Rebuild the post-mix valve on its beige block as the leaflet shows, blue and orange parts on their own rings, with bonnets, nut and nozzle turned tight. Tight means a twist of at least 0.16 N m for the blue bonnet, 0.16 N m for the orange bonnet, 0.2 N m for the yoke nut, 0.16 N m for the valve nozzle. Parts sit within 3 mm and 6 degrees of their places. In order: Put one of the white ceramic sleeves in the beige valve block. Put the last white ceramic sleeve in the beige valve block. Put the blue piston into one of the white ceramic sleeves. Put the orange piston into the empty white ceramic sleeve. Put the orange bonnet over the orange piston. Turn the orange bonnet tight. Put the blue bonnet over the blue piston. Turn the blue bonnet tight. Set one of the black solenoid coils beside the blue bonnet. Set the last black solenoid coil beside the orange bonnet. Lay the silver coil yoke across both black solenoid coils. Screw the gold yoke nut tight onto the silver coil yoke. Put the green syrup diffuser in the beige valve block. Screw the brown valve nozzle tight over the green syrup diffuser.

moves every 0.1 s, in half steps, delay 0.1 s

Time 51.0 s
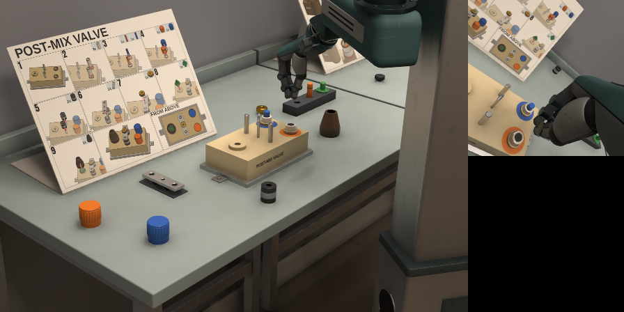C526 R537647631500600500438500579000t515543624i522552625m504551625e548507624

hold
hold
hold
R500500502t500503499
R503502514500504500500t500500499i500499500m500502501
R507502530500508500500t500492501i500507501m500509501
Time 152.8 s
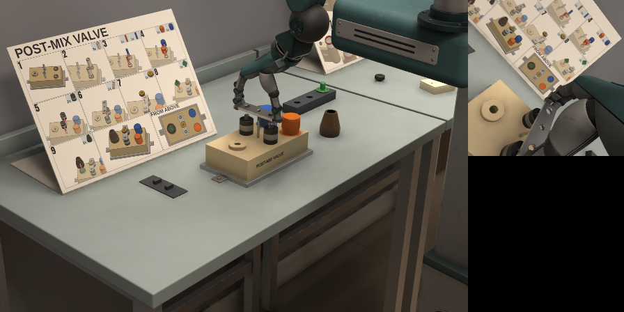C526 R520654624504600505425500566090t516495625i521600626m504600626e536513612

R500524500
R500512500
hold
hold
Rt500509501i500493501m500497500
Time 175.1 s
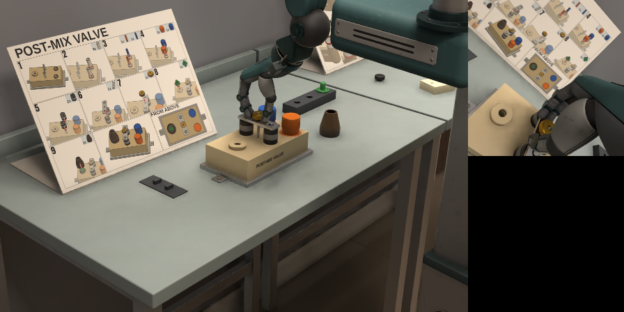C526 R519655621500600501429500570028t515526624i521567625m505572626e534515611

R494504500551424471500t500506499i500496499m500497498
R498504494551430477500t501514497i499491498m500496498
R502504494533458486500t502523492i499485495m500493497
R500502500512486495500t503532486i499479492m500489497
R498500502498502500500t503531486i499479491
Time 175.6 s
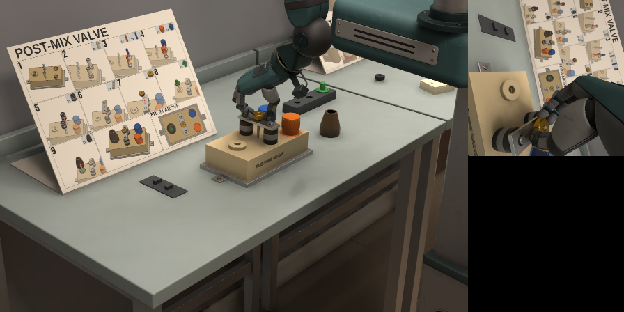C526 R520655623510591539403500525018t516531623i521564624m504566624e531519610

R496500504492510502500t502531486i499478491m501490497
R496498510480526509500t502532486m501489496
R499496512467544514500i499481492
R499498514463554518500t503532485i498482493m501489496
R499498514465556520500
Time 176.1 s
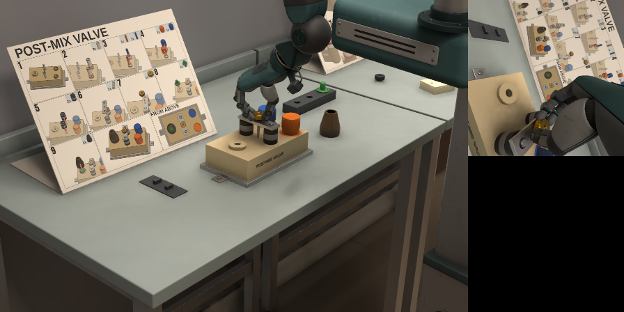C526 R520655623511596526408500540014t516533623i523559623m504565624e532517610

R501498512467558524500
R503498512469558526500
R505498512473558529500
R506500510477554529500i496484493m500488495
R506500508485536521500
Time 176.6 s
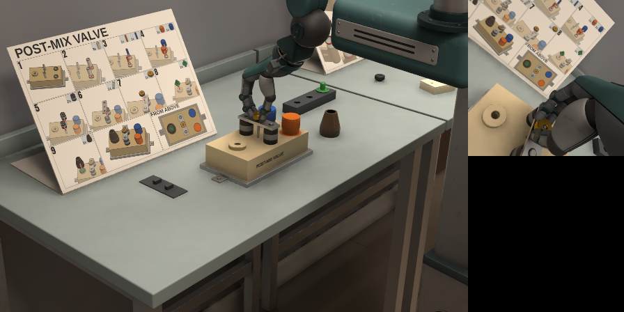C526 R519655623495600496438499578014t516533623i524558624m505565624e536516613

hold
R504498506496506502500
hold
hold
R504498504502494496500t503525490i498487495m501491497
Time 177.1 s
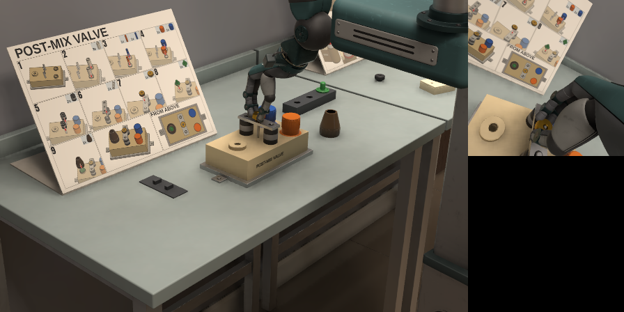C526 R519655623485599492450500587014t516533623i522559624m504565624e536517614

R502498504506484490500t501509497i499495498m500497499
R500498502515464479500t499499500i500501500m500501500
R498500498527442471500t499497500i500503500m500503500
R498500494538428466500t498497500m500504500
R498502492544424468500t498501499i500499499m500501500
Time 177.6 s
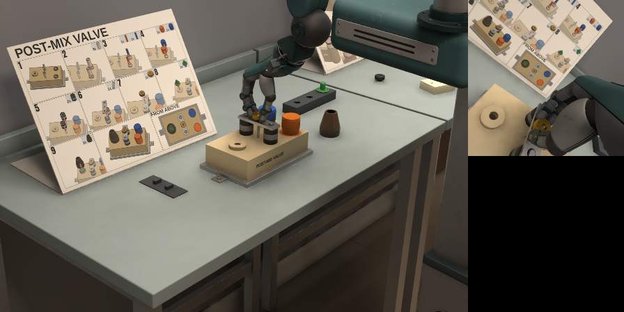C526 R520655624503600505426499567021t518529624i523563625m504567624e535515612

R500504490547430474500m500496500
R500504490543442480500t498498501i498502501m500492502
R500502494525466489500t498499501i498502501m500499502
Rt500509498i498495499m500502500
R500500500498502500500t502521494i499487496m500499497
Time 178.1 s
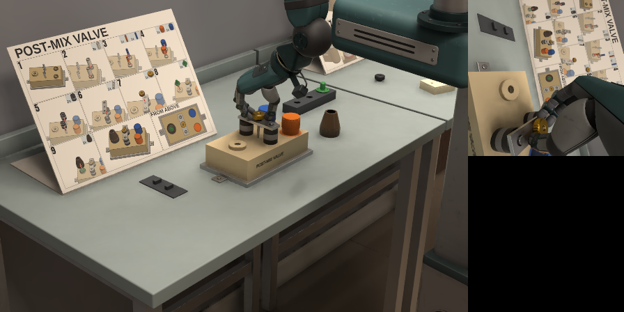C526 R520655623510591539403500525023t515527624i521565625m504564626e531519610

R500500502492510502500t501517495i500490497m500499498
R498500506480526507500t502518494i500489496m500497498
R498498508469542514500t502521492i499486495m500496498
R498498510463552518500t502524490i499485494m500495498
R501496512465556520500t502527489i499483493m501494498
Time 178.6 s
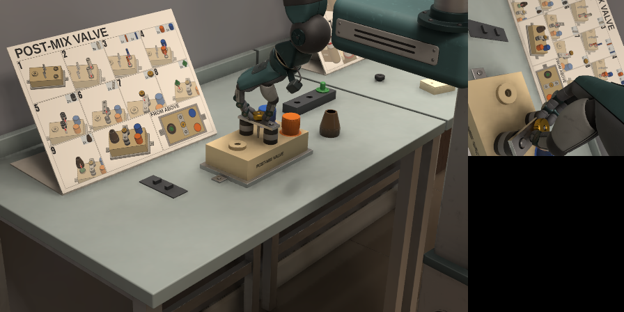C526 R520656623511596526408499540017t516532623i521562624m504565624e532517610

R503496512467556524500t503529487i499482492m501492497
R505498512471558525500t504531486i499481492m501491497
R507498512473558529500t505533485i498480492m500488496
R509498512477554529500
R508498510485536519500t506534484i497481492
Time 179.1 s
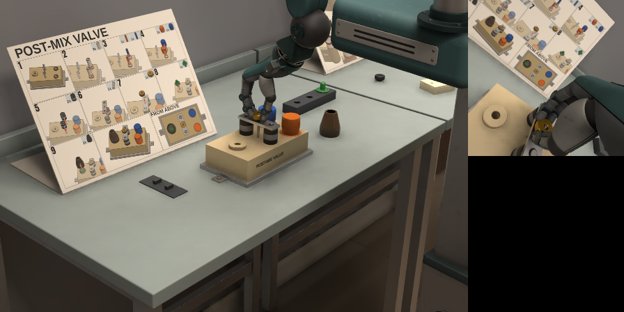C526 R519655623494600496438500578015t514533623i522558623m505566624e536516613

R510498510492516508500
Rt497517491i501483492m500489497
Rt496515492i502483493m500492498
R518500495500500498500t496512494i503483493
R512500493502492494500t494503498i500490495m500498499
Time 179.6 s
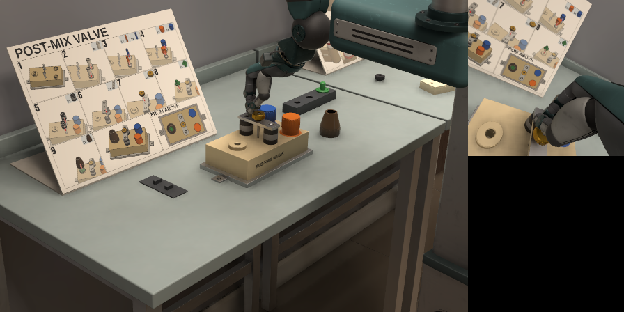C526 R518655625484598492451500587000t526552617i520555623m504559623e536516614

R506502494505482488500t492487505i494500499m500505501
R504502492509476486500t490475507i495510500m500509502
R506504492509476486500t489471508i499511501m500509502
R508504494t487466508
R510506494500494494500t484463508
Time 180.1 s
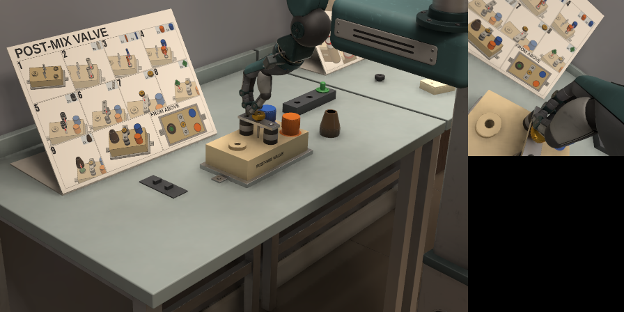C526 R518654625493600497439499579002t527549617i522565625m504567625e536515613

Rt482459507
Rt480456506
Rt478456504
Rt484479499
Rt503511500
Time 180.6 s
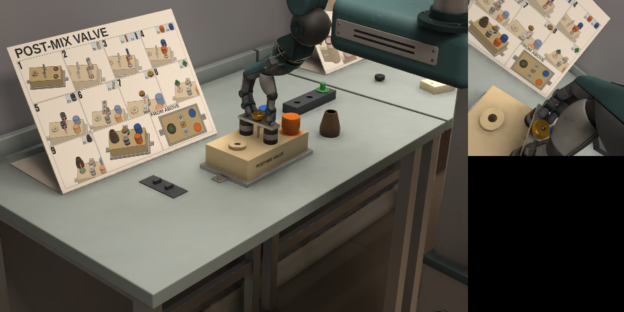C526 R520655624496600496437500578045t510508625i522568625m504569625e536515613

Rt508520501
Rt508517501
Rt506513500
Rt506513499
Rt505509499i500499500m500499500
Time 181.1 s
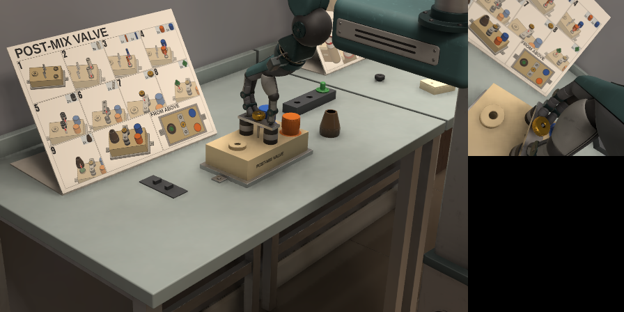C526 R520655624496600496437501578037t512517625i522568625m504569625e536515613

R494502500510482494500t504510499i499498500
R494504496521458481500t502511498i499495499m500497499
R496502492533440474500t500508498i500495499m500497499
R498500490539434474500t499500500i500500501m500498500
R500502490543438478500t499502500i500499500
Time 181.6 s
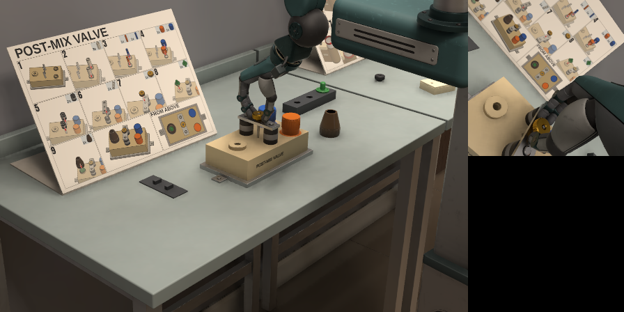C526 R520656624507599510420500559022t516529624i521565625m504566625e534515612

R500502492541446484500t500509498i500494498m500498499
R500502494528464491500t501520494i500488496m501495498
R500502498512486495500t502528488i499482493m501491496
R500500502500500500500t501524491i499486495m500493498
R498500504494506502500t502525490i499484494m500492497
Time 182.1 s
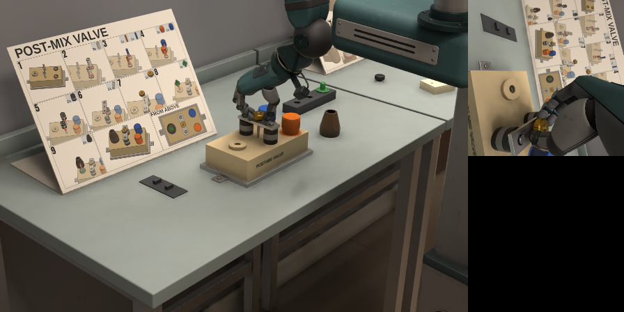C526 R520656623510591540403500524017t517532623i521563624m504565624e531519610

R498498506484518505500t502528488i499482493m500491496
R498498508472534509500t502531486i499481492m501490496
R498498510467546514500
R499498512467550518500t503533485i498480492m501487496
R501498512469550520500
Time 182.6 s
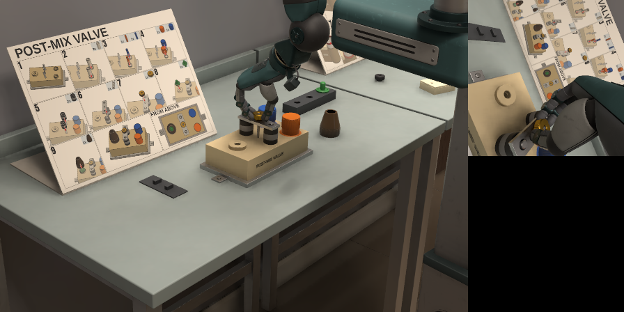C526 R520655623511597522410500543015t516532623i522560624m504564624e533516611

R503498512471550521500
R504498510473552523500
R508498510475552525500
R508498508483538519500
R506498506t500532485m501488495
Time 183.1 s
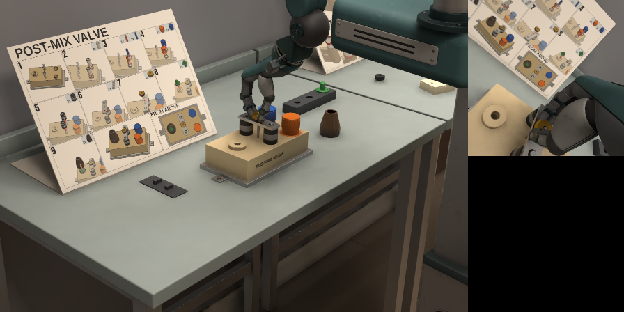C526 R519655623496600497437500577015t518533623i519561624m504564625e536515613

hold
hold
R506498506498506502500
R508498506496508504500
R510498508496510504500t499533484i501479491
